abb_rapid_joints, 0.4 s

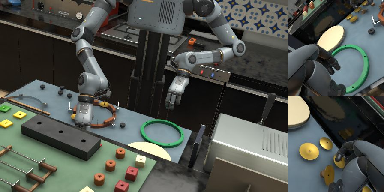R joints 25 30 -42 76 18 -47 39, 642 -187 44, -1 1 -100, 100 10 -1, 31, tips 17 14 109, 27 79 110, 6 44 75, -13 40 67. L joints -8 51 -45 133 -1 -62 50, 396 146 123, 0 1 -100, -97 25 0, 34, tips 17 -22 123, 26 -72 124, 6 -72 125, -13 -40 67. Torso joints 938. Base. Camera 1632 66 815, -88 -4 -48, -12 98 14
T_ROB_R: MoveAbsJ [25.5,30.1,-42.4,76.0,18.0,-46.8,39.3], vmax, fine, tool0;
T_ROB_R: g_MoveTo 31.3;
T_ROB_R: Set_thumb [16.8,13.7,108.7];
T_ROB_R: Set_index [26.9,79.1,110.4];
T_ROB_R: Set_middle [5.6,43.7,74.7];
T_ROB_R: Set_ring [-13.1,40.0,66.7];
T_ROB_L: MoveAbsJ [-7.7,50.7,-45.5,132.5,-1.2,-61.6,50.1], vmax, fine, tool0;
T_ROB_L: g_MoveTo 34.0;
T_ROB_L: Set_thumb [17.0,-21.5,123.4];
T_ROB_L: Set_index [25.8,-71.8,124.4];
T_ROB_L: Set_middle [5.6,-72.1,124.7];
T_ROB_L: Set_ring [-13.1,-40.0,67.0];
Set_torso [938.1];
Set_base [0.0,0.0,0.0];

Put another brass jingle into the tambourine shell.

T_ROB_R: MoveAbsJ [25.4,28.9,-42.9,73.0,17.1,-44.4,39.4], vmax, fine, tool0;
T_ROB_R: g_MoveTo 31.1;
T_ROB_R: Set_thumb [16.9,13.4,108.7];
T_ROB_R: Set_index [26.8,79.2,110.2];
T_ROB_R: Set_middle [5.6,43.8,74.2];
T_ROB_R: Set_ring [-13.1,40.0,66.8];
T_ROB_L: g_MoveTo 34.1;
T_ROB_L: Set_thumb [17.0,-21.4,123.4];
T_ROB_L: Set_index [25.7,-71.8,124.4];
T_ROB_L: Set_middle [5.6,-71.9,124.2];
T_ROB_L: Set_ring [-13.1,-40.0,67.1];
